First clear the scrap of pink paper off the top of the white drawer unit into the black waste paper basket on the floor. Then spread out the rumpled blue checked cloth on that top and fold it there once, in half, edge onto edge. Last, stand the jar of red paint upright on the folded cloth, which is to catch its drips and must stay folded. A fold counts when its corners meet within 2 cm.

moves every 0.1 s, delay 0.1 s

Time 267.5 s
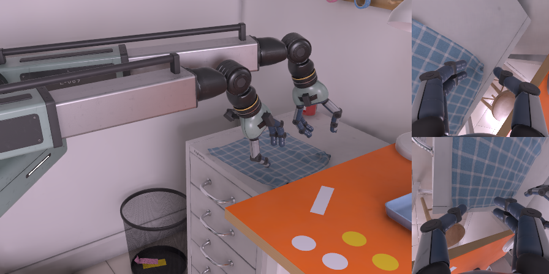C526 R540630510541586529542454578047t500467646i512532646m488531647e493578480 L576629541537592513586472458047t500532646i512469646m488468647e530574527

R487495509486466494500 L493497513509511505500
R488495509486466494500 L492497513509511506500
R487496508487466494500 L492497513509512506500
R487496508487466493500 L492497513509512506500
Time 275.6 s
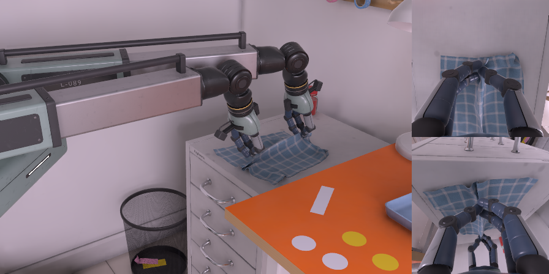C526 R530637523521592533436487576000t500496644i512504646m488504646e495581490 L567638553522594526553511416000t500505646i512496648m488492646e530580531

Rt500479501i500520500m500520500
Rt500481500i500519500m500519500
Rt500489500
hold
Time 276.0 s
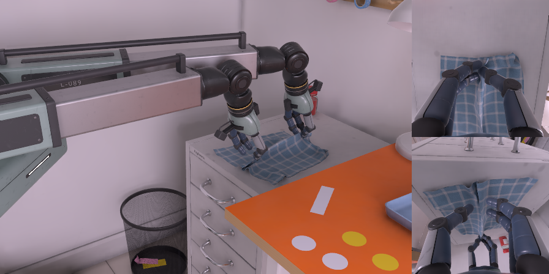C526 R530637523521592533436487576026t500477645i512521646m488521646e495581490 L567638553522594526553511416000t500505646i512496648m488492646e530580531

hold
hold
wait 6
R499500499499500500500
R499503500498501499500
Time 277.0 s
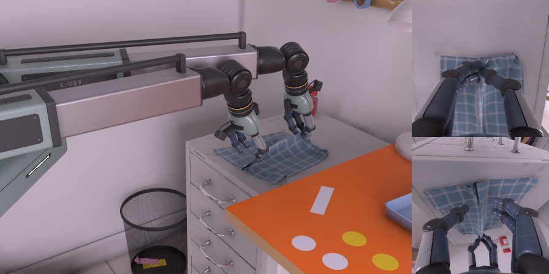C526 R530637523521592533436487576038t500472645i512527646m488527647e495581490 L567638553522594526553511416000t500505646i512496648m488492646e530580531

R498506500497501498500
R498509500496501498500
R498512500497501498500
R498514500497501498500
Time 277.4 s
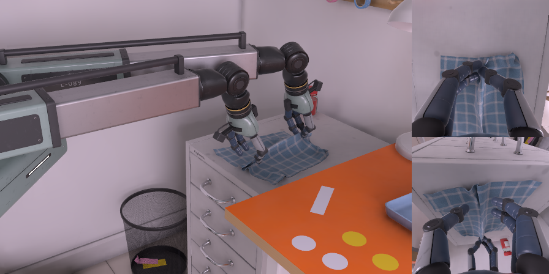C526 R529640523523593530437491577038t500472645i512527646m488527647e494583492 L567638553522594526553511416000t500505646i512496648m488492646e530580531

R499515499
R499513499
R500509499
R500506500
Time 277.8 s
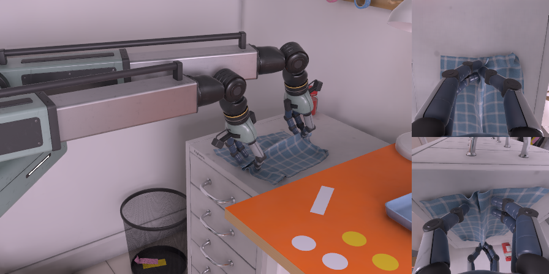C526 R529644523525593528437493577038t500472645i512527646m488527647e493586492 L568638553522594526553511416000t500505646i512496648m488492646e530580531

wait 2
Rt500501500m500499500
R500502499500500501500t500505500i500496500m500495500
R500502499501499501500
Rm500495500
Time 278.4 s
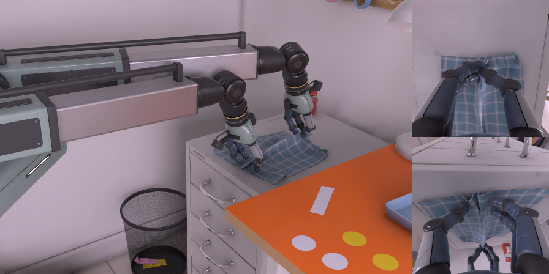C526 R529645523524593528437493577035t500473645i512527646m488525647e493587492 L567637553522594526553511416000t500505646i512496648m488492646e530580531

R500502499501499501500t500505500i500496500m500495500
R500502499502500501500i500496500m500495500
R500502500502500502500t500505500i500501500m500495500
R500502499502500502500t500505500m500495500
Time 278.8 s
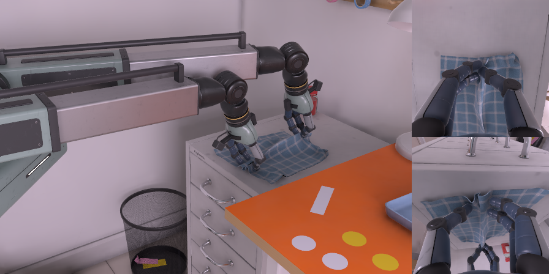C526 R529645523524593530436492577026t500478645i512524646m488519647e494587492 L567637553522594526553511416000t500505646i512496648m488492646e530580531

R500502500502499502500m500495500
R499502500502499502500t500504500m500495500
R499502500503499502500t500504500m500495500
R499502500502500502500t500504500m500495500
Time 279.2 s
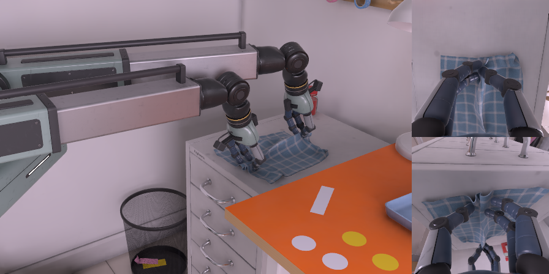C526 R529645523522592531436489576020t500482645i512526646m488514647e495587491 L567637553522594526553511416000t500505646i512496648m488492646e530580531

Rt500504500m500495500
Rt500504500m500495500
R499502501t500504500m500495500
Rt500504501m500495500
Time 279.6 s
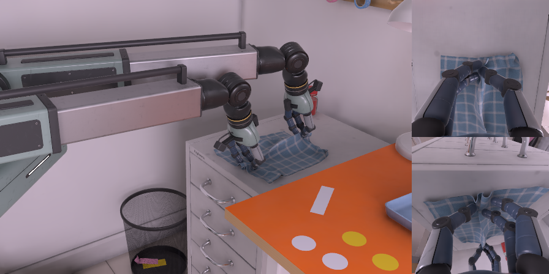C526 R530645523521592532436488576013t500486645i512526646m488508647e495587490 L567637553522594526553511416000t500505646i512496648m488492646e530580531

Rt500498501m500495500
Rm500494500
Rt500503499i500498500m500497499
Rt500513495i500491498m500492495
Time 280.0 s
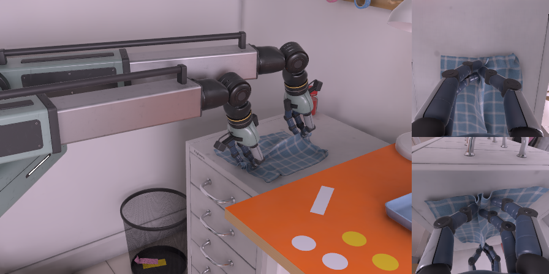C526 R529645523521592533436488576009t500488645i512526646m488503647e495588490 L567637553522594526553511416000t500505646i512496648m488492646e530580531

Rt500521490i500484496m500487492
R499498500t500521489i500483495m500485491
R500493499m500486493
R500484499t500513493i500491497m500485493
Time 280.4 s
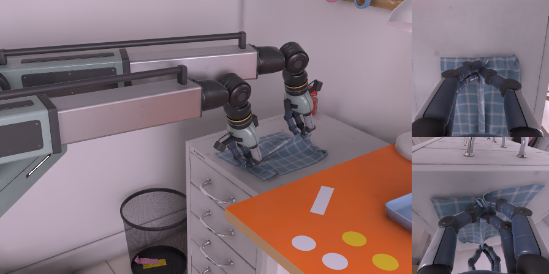C526 R529645523521592533437487576000t500500641i512514643m488500644e495588490 L567638553522594526553511416000t500505646i512496648m488492646e530580531

R500478500t500508496i500496499m500489495
R500477500t500502500i500501501m500494498
R500481500
R499488500t500503499
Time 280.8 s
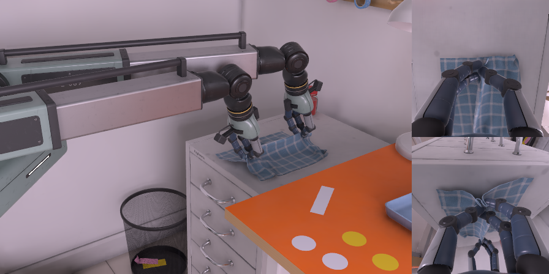C526 R529639523521592533437487576000t500499642i512514644m488500645e495583490 L568638553522594526553511416000t500505646i512496648m488492646e530580531

Rt500504498m500492497
Rt500505498
Ri500499500
hold
hold
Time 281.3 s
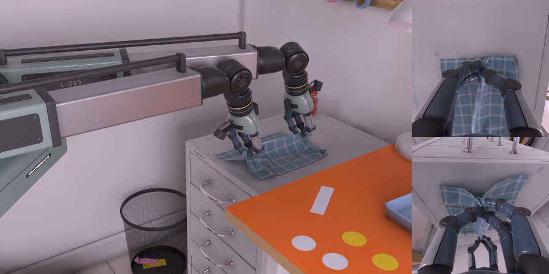C526 R529637523521592533436487576000t500499643i512515645m488500646e495581490 L568638553522594526553511416000t500505646i512496648m488492646e530580531

hold
R501496497 L500495499499499499500
R503493495499500499500 L501491497498498498500
R505487492498500498500 L502484495497497497500
R507481490498500497500 L503477493497496496500
R508476488498500496500 L504471492497496495500
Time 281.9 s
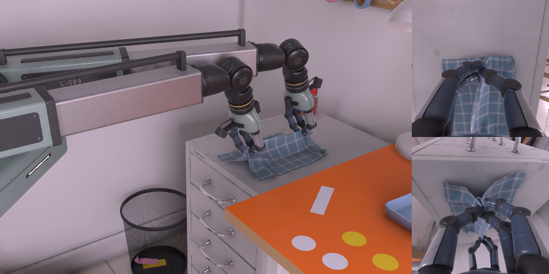C526 R530635522522592532436489576000t500499643i512515645m488500646e496580490 L568635552523594525555508417000t500505646i512496648m488492646e529579531

R508472487498501496500 L506467490497496495500
R508470488 L507466490498497495500
R507470489499501497500 L507467489499499496500
R507473490500500498500t500506498 L507470490500500496500
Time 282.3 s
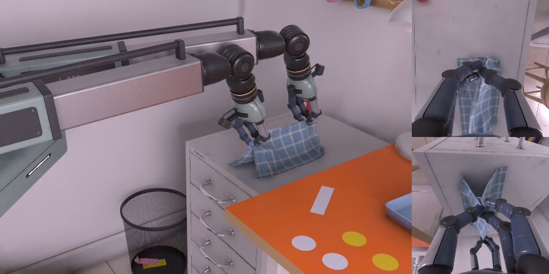C526 R533627518525592530436493577000t500499643i512515645m488500646e496573488 L570625550527593523559503419000t500505646i512496648m488492646e529571530

R505475492 L506474491
R504481494501500499500i500498500 L504479493501500497500
R502486496 L503485495
Rt500506497 L501491497
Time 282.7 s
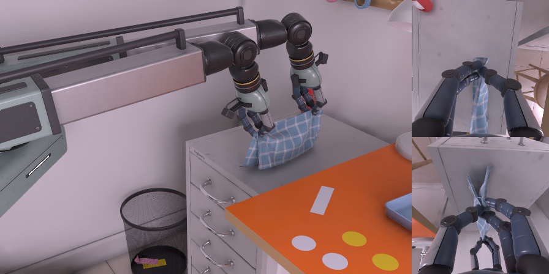C526 R535620516527592530436494577000t500499643i512515645m488500646e497567486 L572618547531592524559501419000t500505646i512496648m488492646e529565527

R501495498i500497499 L501495498
hold
hold
hold
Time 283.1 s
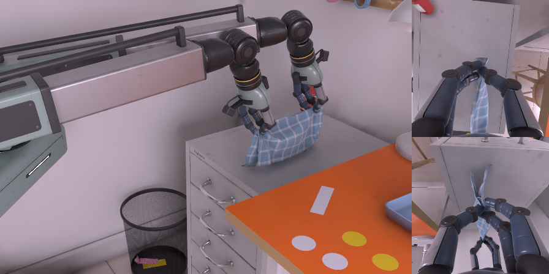C526 R535619516527591530436493577000t500499643i512514645m488500646e497565485 L572616547531592524559501419000t500505646i512496648m488492646e529563527

hold
hold
hold
hold
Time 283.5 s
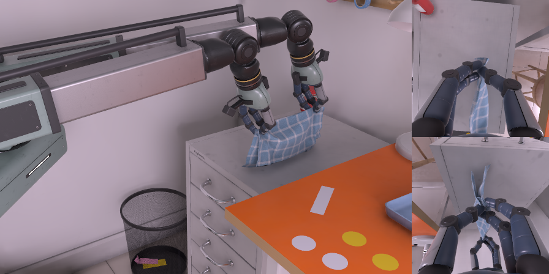C526 R535619516527591530436493577000t500499643i512514645m488500646e497565485 L572616547531592524559501419000t500505646i512496648m488492646e529563527

hold
hold
hold
R498500501 L498500500499500500500
R497502502499500499500 L497502502
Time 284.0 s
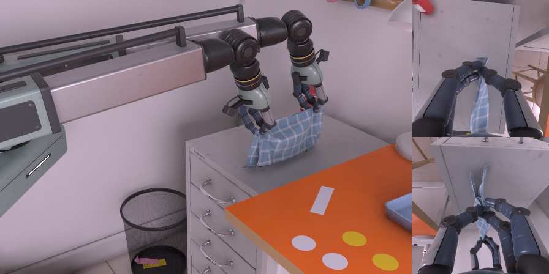C526 R535619516527591530436493577000t500499643i512514645m488500646e497565485 L572616547531592524559501419000t500505646i512496648m488492646e529563527

R495505505498500499500 L495506505497501501500
R493509508496501499500 L494509508496501501500
R490512512495501498500 L491514511493502501500
R487515515494501497500 L487517515491502499500
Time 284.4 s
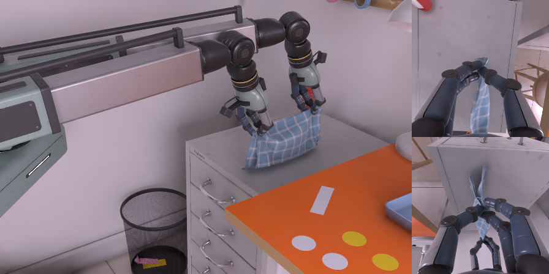C526 R534621517528592528437496577000t500499643i512514645m488500646e496567487 L571618548531593521558499419000t500505646i512496648m488492646e528564529

R484517519493502496500 L483519520489502497500
R481519522493502495500 L481520523487502495500
R480520524493502495500 L479521526486503493500
R479520525493502495500 L478523528486503492500i500513494
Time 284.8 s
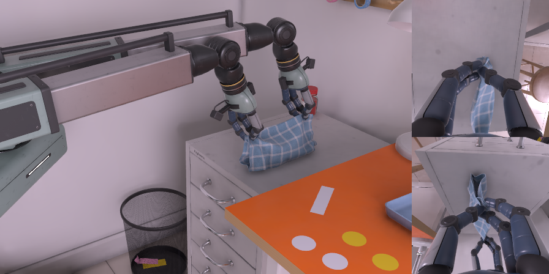C526 R529627523532592521438504578000t500499643i512514645m488500646e490571495 L566625554534594509556487418000t500505646i512496648m488492646e523569539

R479521526493501495500 L477524528486503491500
R479522525494501494500 L477524528486503491500
R479522524494501495500 L478525527487502491500
R480521524495501495500 L479524527488502492500
